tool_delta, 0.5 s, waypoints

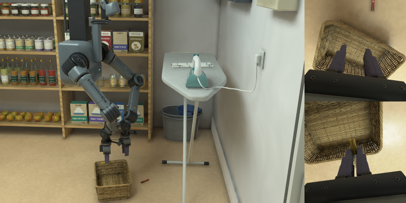R -296 1125 2090, 0 100 0, 18 0 -98, 12. L -184 1143 2249, 0 100 0, 42 0 -91, 40. Base. Camera 1383, 0 32 95, 100 -1 0

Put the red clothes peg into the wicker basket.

R500500510500500500497 L622545525500500474500
